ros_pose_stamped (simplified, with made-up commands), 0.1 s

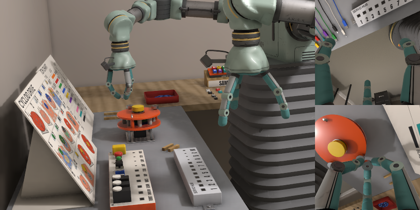R 568 -137 135, 0 0 -100, 29 -96 0, 19, tips 0 -17 146, 15 9 146, -15 9 146. L 378 509 208, 0 0 -100, 0 -100 0, 142, tips 0 82 147, 71 -41 147, -71 -41 147. Base. Camera 780 1525 494, -19 -95 -23, -98 21 -6
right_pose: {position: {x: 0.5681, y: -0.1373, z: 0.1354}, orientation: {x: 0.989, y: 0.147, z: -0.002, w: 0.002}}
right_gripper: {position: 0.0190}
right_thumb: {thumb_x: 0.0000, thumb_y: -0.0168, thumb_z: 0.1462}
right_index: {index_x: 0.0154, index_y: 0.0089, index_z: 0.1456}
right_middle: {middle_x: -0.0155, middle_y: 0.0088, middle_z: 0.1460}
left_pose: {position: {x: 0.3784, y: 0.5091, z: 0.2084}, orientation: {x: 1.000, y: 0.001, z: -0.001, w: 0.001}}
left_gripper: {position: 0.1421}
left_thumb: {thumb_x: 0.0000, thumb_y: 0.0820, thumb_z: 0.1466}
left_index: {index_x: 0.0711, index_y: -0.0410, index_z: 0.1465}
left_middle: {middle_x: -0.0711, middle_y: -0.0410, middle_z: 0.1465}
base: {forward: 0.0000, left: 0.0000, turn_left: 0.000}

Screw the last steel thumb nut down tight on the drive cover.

right_pose: {position: {x: 0.5663, y: -0.0815, z: 0.1350}, orientation: {x: 0.901, y: 0.434, z: -0.001, w: -0.002}}
right_gripper: {position: 0.0044}
right_thumb: {thumb_x: 0.0000, thumb_y: -0.0081, thumb_z: 0.1421}
right_index: {index_x: 0.0055, index_y: 0.0031, index_z: 0.1408}
right_middle: {middle_x: -0.0044, middle_y: 0.0026, middle_z: 0.1399}
left_pose: {position: {x: 0.3783, y: 0.5090, z: 0.2086}, orientation: {x: 1.000, y: 0.001, z: -0.001, w: 0.000}}
base: {forward: 0.0002, left: 0.0001, turn_left: 0.000}
